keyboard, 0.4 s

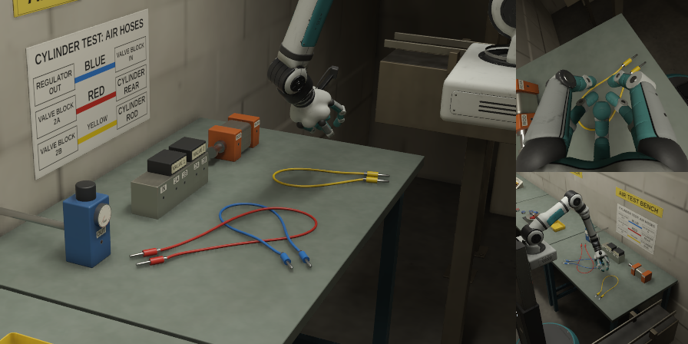R 186 676 1995, 42 67 61, -9 70 -71, 26, tips 0 -28 146, 27 -9 147, 8 12 146, 12 -17 94, -13 -4 146. Base. Camera 826, 1 37 93, 100 -3 0

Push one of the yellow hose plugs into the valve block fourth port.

> d15 f16 w18 k2 e15 l1
